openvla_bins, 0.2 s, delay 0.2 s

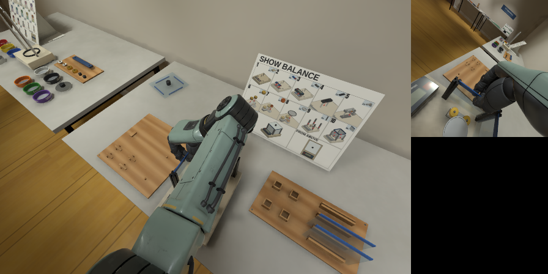R -60 60 613, -3 60 80, -89 -38 25, 0, tips 20 46 148, 31 64 150, 9 62 149, -14 52 68. Base. Camera 661, -3 -61 -79

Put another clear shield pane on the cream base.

128 129 129 128 128 128 0 128 128 128 128 128 128 128 128 128 128 128 128 128 128 128
